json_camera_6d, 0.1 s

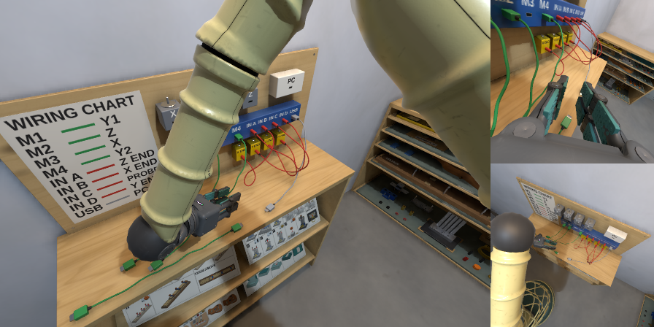R -45 97 595, 52 -15 84, 82 36 -45, 26. Camera 1387, 1 -77 -64
{"arm": {"position": [-0.045, 0.097, 0.595], "rotation": [0.234, -0.923, -0.307, 0.819, 0.357, -0.449], "gripper": 0.026}}

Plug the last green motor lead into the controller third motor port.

{"arm": {"position": [-0.042, 0.122, 0.599], "rotation": [0.260, -0.894, -0.365, 0.731, 0.429, -0.531], "gripper": 0.026}}
